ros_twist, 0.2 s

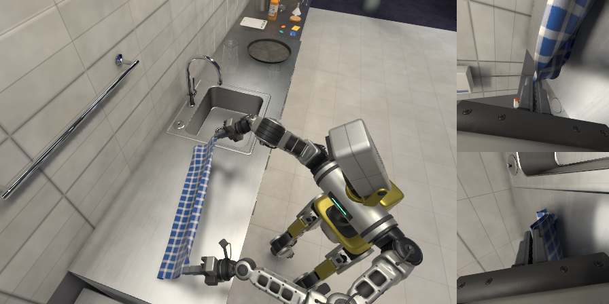R 322 -588 137, 66 -47 -58, -48 34 -81, 3. L 684 -71 135, 80 -47 -37, -28 25 -93, 3. Camera 699 195 1096, -31 -54 -78, -89 46 3

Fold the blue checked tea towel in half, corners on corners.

right_twist: {linear: {x: -0.120, y: 0.083, z: -0.140}, angular: {x: 0.18, y: 0.24, z: 0.00}}
right_gripper: {position: 0.005}
left_twist: {linear: {x: -0.121, y: 0.086, z: -0.139}, angular: {x: 0.19, y: 0.47, z: -0.03}}
left_gripper: {position: 0.005}
